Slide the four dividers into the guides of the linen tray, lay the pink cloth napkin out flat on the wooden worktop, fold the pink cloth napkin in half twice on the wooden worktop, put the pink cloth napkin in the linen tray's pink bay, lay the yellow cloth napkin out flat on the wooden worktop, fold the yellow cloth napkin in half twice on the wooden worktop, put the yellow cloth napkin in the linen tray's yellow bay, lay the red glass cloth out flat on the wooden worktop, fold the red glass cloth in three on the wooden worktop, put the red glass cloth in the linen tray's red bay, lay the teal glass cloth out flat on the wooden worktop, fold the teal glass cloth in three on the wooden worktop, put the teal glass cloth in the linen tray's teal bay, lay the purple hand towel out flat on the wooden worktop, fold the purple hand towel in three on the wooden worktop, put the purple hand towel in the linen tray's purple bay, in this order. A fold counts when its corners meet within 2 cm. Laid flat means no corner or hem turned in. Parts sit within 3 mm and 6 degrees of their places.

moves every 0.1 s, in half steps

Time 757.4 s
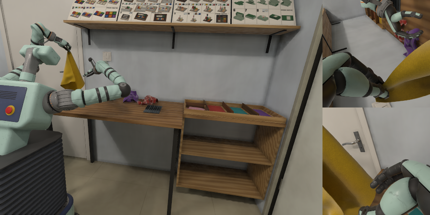C515 R354525559413549496496501600034t512516605i518562606m503563605e441537490 L322481565506557582400500507000t513467606i518457606m504464604e261514545

R467540492500490520500
R471534493498492516500
R479524494499494510500
R487510495501496506500
hold
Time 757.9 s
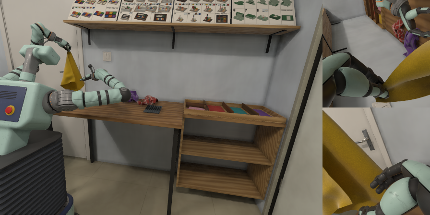C515 R348533558408537489489500599034t512516605i518562606m503563605e441545492 L322481565506557582400500506000t513467606i518457606m504464604e261514545

hold
R498498498
R498498498 L498498498
R492498499498498502500
R484498502498494504500
R476500505499490508500
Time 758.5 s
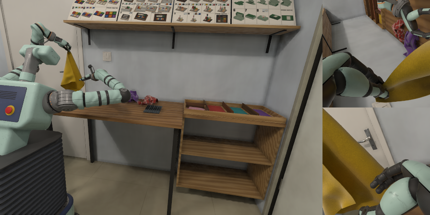C515 R346533558407535486485500599034t512516605i518562606m503563605e440546493 L322481565505557582400500506000t513467606i518457606m504464604e261514545

R470500506497486512500m500499500
R466500502497484512500
R466500500497484512500i500499500
R468502498499486510500
R471502495499492506500t500501500m500499500
